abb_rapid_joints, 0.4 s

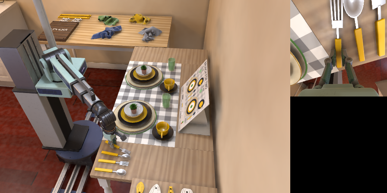R joints 43 84 76 76 0 -84 -20, 499 -413 17, 0 0 -100, -38 -93 0, 15. Torso joints 599. Camera 855 -1214 1181, -13 72 -68, 99 14 -4
MoveAbsJ [42.6,84.0,76.2,76.3,0.0,-83.7,-20.3], vmax, fine, tool0;
g_MoveTo 14.9;
Set_torso [599.3];

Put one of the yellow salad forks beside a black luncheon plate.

MoveAbsJ [42.6,87.5,74.9,74.9,0.0,-87.2,-20.3], vmax, fine, tool0;
g_MoveTo 0.0;
